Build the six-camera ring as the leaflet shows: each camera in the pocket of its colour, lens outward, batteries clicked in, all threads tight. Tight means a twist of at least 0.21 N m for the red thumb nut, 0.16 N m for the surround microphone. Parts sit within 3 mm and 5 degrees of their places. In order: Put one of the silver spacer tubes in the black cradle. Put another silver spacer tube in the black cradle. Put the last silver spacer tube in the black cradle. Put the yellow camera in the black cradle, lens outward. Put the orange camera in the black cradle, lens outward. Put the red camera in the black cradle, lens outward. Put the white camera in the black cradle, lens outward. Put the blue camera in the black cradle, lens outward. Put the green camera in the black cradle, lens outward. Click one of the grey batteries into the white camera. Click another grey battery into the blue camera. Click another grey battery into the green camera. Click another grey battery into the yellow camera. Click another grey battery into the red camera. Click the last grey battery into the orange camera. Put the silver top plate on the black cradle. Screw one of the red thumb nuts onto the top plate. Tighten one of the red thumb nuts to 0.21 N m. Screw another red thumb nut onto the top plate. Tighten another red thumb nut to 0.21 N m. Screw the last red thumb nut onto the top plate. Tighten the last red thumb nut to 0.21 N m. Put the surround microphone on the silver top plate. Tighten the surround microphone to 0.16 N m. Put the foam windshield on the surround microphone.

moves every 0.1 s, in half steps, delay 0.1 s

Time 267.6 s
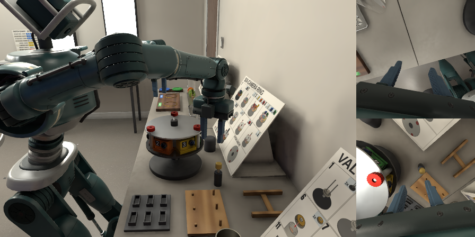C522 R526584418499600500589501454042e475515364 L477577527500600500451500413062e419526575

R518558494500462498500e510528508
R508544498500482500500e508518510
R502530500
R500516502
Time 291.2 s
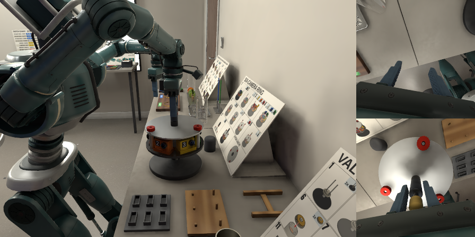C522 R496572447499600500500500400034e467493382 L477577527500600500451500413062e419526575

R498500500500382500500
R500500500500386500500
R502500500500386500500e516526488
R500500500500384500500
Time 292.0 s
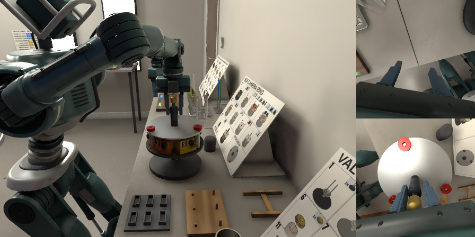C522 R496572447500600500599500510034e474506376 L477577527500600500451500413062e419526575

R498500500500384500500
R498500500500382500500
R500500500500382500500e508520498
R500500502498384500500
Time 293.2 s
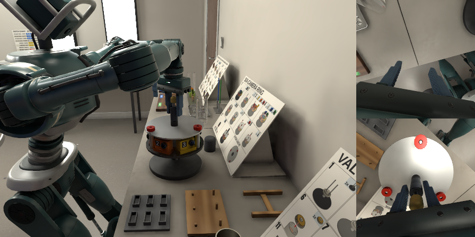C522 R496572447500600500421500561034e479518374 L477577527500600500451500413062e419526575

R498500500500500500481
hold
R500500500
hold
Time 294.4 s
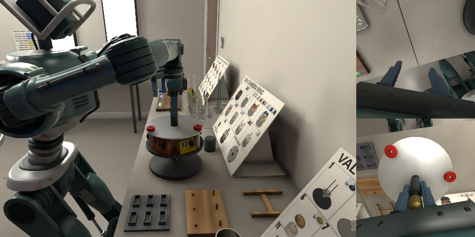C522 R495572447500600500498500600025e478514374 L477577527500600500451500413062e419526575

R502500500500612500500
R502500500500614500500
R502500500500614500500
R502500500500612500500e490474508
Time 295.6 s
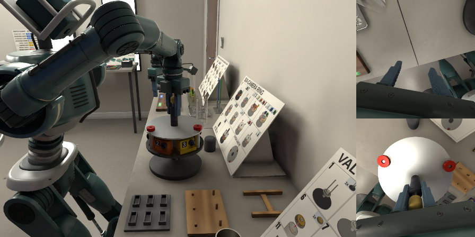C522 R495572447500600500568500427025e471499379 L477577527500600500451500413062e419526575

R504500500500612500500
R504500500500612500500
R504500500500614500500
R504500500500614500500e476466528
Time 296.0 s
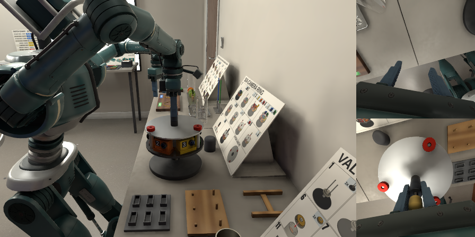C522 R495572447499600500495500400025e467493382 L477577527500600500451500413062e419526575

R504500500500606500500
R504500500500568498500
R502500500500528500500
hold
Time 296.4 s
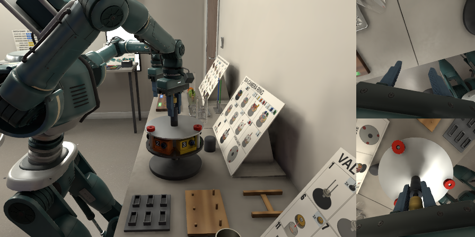C522 R496572447500600500433500425025e463487386 L477577527500600500451500413062e419526575

R502500502500504500500
R502500502500504500515
R502500502500504500511
hold
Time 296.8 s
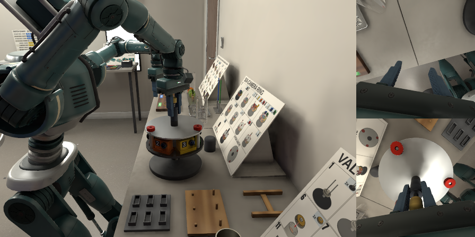C522 R496572447500600500431500427030e463487387 L477577527500600500451500413062e419526575

hold
hold
hold
R498488500 L512504490
R498470500 L524510476
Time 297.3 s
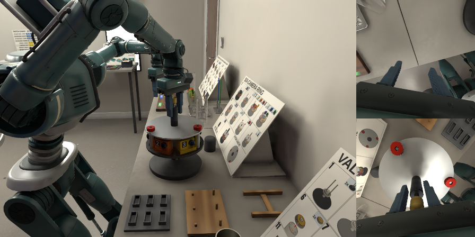C522 R496572447500600500431500428035e463487387 L477577527500600500451500413062e419526575

R502436500 L547520455e566472473
R504412496 L567528435e591468459
R500408488 L583536417
R498424474 L592538407
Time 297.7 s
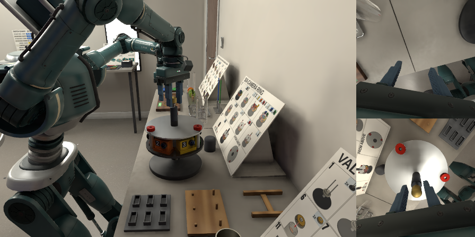C522 R496560447500600500431500428035e459484385 L486581519500600500451500413062e432521570

R499460450 L592536403
R501494424 L594536404
R502528400 L596538406
R502548386e492520402 L596542408
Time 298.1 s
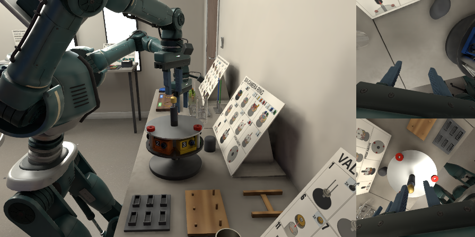C522 R496551437500600500431500428035e455481376 L505589500499600500451500413062e455517553

R502566386e502544394 L591544413
R502574392e508564394 L587544421
R504574400e506574400 L573540435
R504568404e497574408 L555536453
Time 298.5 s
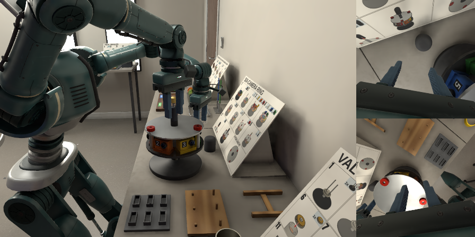C522 R496563414500600501431500428035e455489354 L524598482499600500451500413062e472523532

R501554420e491562426 L528530474
R499542436e487546446 L512524490
R499526460e489528466
R498516476e492520478 L500506500
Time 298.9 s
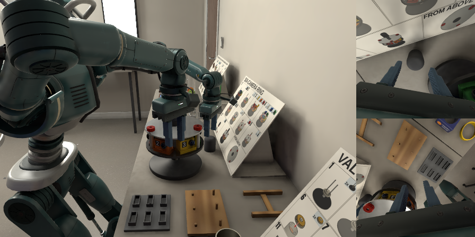C522 R497575397500600501431500428035e453502338 L531604475500600500451500413062e477529522

R498506490e498512490 L500500500
R498504496
hold
hold
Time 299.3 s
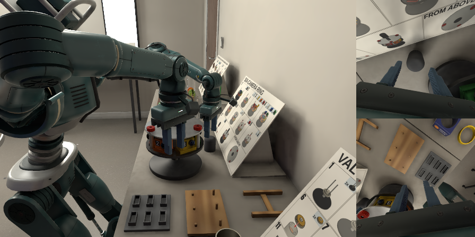C522 R497577394500600500431500428035e453505335 L532605475500600500451500413062e477529522

L498512500
L496526500
L498544500
L502552498
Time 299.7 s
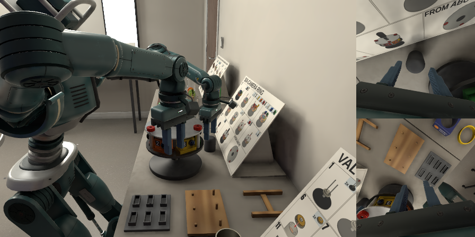C522 R497577394500600500431500428035e453505335 L531608475500600500451500413062e477530523

L502548498
L500534498
L500518500
hold
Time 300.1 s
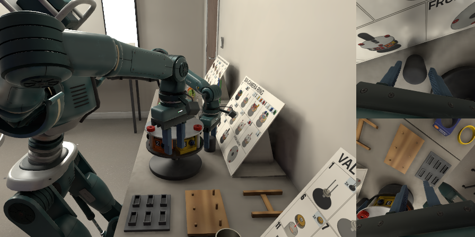C522 R497577394500600500431500428035e453505335 L531617475500600500451500413062e478536521

hold
L500500500500500500478
hold
hold
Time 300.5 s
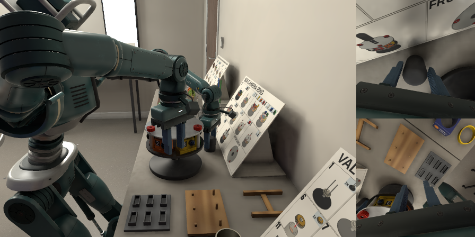C522 R497577394500600500431500428035e453505335 L531617475500600500451500413052e478536521

hold
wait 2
L500486500500500500504
L502468500
L500440498
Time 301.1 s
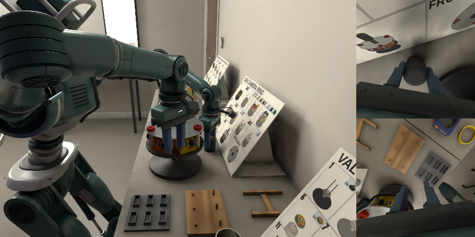C522 R497577394500600500431500428035e453505335 L531617475500600500451500413047e478536521

L496418496e496452504
L494394492e492438502
L490380488
L480376482
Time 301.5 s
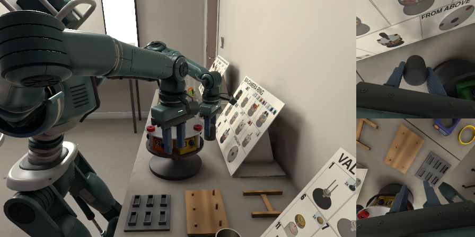C522 R497577394500600500431500428035e453505335 L531600474501600500451500413047e476526522

L468378477
L458386473
L453390467
L443398457
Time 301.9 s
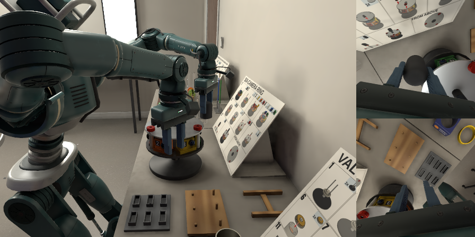C522 R497577394500600500431500428035e453505335 L525575469501600500451500413047e472513523

L433404449
L427410443e476442478
L427418445
L433432449
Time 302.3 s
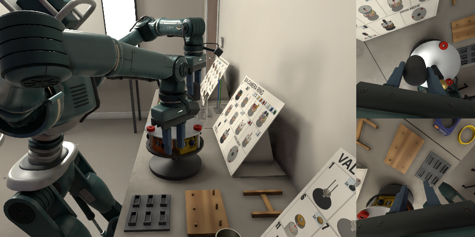C522 R497577394500600500431500428035e453505335 L512554459501600500451500413047e468502521

L441452457
L453478465
L462498471
L478514482
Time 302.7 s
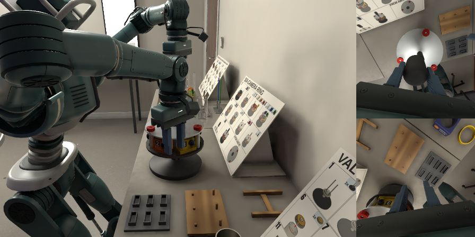C522 R497577394500600500431500428035e453505335 L499544450501600500451500413047e464494517

L492518492
L500514498
hold
hold
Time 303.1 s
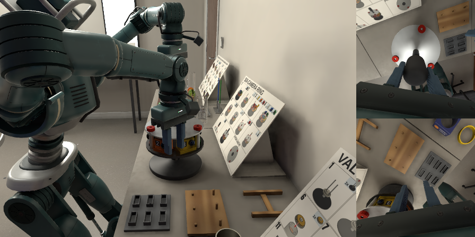C522 R497577394500600500431500428035e453505335 L496547448500600500451500413047e465495516

hold
L498508500
L498516500
L498522500
L500524500
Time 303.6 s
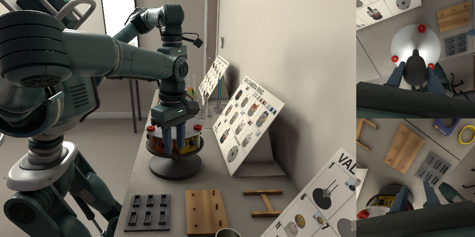C522 R497577394500600500431500428035e453505335 L496548447500600500451500413047e465495516

L498530500
L498536500
L500540498
L502538498
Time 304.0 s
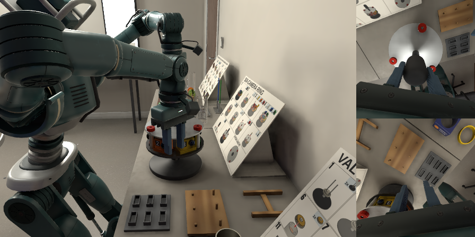C522 R497577394500600500431500428035e453505335 L496554447500600500451500413047e466497517

L502530498
L500522498
hold
L500500500
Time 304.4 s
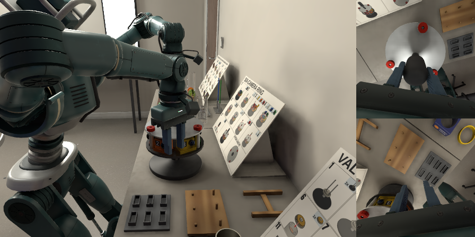C522 R497577394500600500431500428035e453505335 L496561447500600500451500413047e468500517

hold
hold
L500500500500500500514
L500500500500500500511
hold
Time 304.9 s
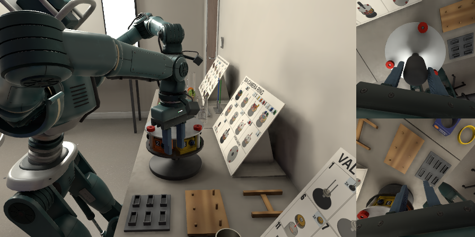C522 R497577394500600500431500428035e453505335 L496561447500600500451500413057e468500517

hold
hold
hold
L500486500
L500468500e488482496
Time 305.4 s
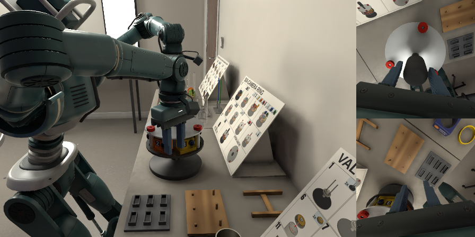C522 R497577394500600500431500428035e453505335 L496561447500600500451500413058e468500517

L498448506
L496434516
L491432544
L481440574
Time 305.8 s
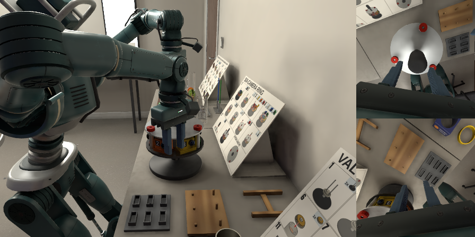C522 R497577394500600500431500428035e453505335 L495549449500600500451500413058e465496517

L472454600
L466464611
L466472613e444504593
L470474608
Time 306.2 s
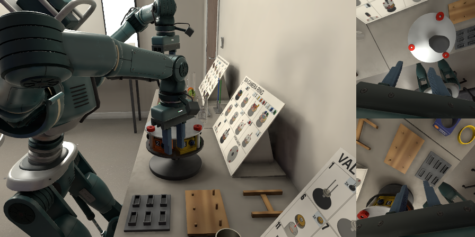C522 R497577394500600500431500428035e453505335 L489540470501600500451500413058e456494534

L477476590
L483480568
L489486544
L494492528
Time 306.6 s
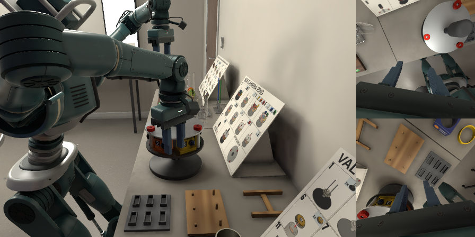C522 R497577394500600500431500428035e453505335 L485535487500600499451500413058e446497549

L496498514
hold
hold
hold
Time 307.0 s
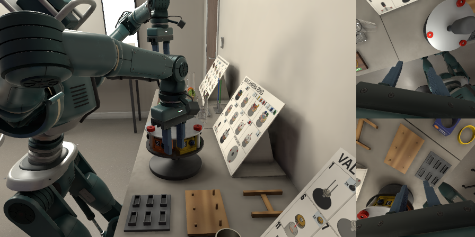C522 R497577394500600500431500428035e453505335 L484535490500600500451500413058e444498551

hold
hold
hold
hold
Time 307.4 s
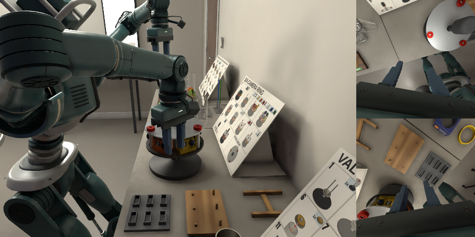C522 R497577394500600500431500428035e453505335 L484535490500600500451500413058e444498551

hold
hold
hold
hold
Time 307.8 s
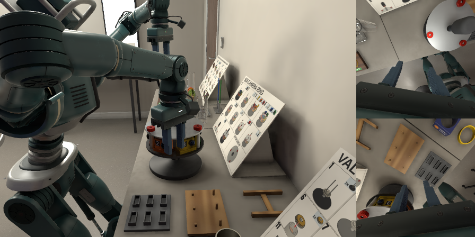C522 R497577394500600500431500428035e453505335 L484535490500600500451500413058e444498551

done
